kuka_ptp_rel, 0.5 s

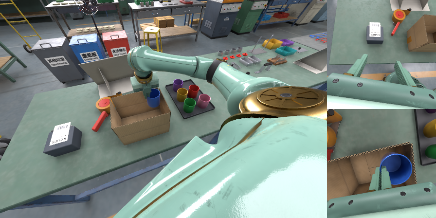R joints 68 49 -60 114 111 -128 124, 474 -253 965, 15 -7 -99, -39 -92 1, 3. L joints 55 75 -32 134 109 -90 46, 433 266 1085, 47 -33 -82, -57 -82 0, 70. Torso joints 328. Base. Head -42 52. Camera 126 -51 1357, 46 -41 -79, -67 -74 0

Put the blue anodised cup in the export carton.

R: PTP_REL {A1 -15.17, A2 -3.42, A3 1.80, A4 -6.44, A5 -21.83, A6 14.03, A7 -12.81}
R: GRIP(0.0)
L: PTP_REL {A1 -0.03, A2 -0.04, A3 -0.04, A4 0.01, A5 -0.08, A6 0.01, A7 0.03}
